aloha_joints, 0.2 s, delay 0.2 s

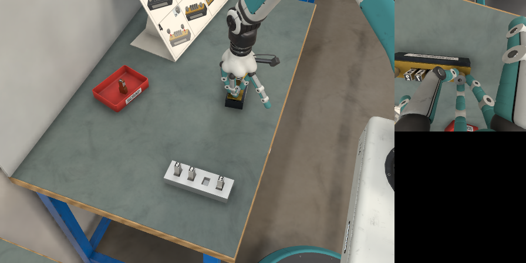R joints 41 56 92 0 32 -89, 484 -370 920, 0 0 -100, 67 74 0, 20, tips 0 -19 148, 112 -36 130, 14 10 152, -10 15 153, -113 -37 129. Torso joints 863. Base. Camera 305 443 1783, 21 -57 -80, -94 -35 0
[0.717, 0.978, 1.606, 0.000, 0.558, -1.555, 0.12, 0.000, -0.019, 0.148, 0.112, -0.036, 0.130, 0.014, 0.010, 0.152, -0.010, 0.015, 0.153, -0.113, -0.037, 0.129, 0.863, 0.000, 0.000, 0.000]

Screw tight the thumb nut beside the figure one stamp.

[0.717, 0.980, 1.606, 0.002, 0.557, -1.488, 0.03, 0.000, 0.003, 0.138, 0.112, -0.036, 0.129, 0.004, 0.007, 0.149, -0.006, 0.006, 0.150, -0.113, -0.037, 0.129, 0.863, 0.000, 0.000, 0.000]
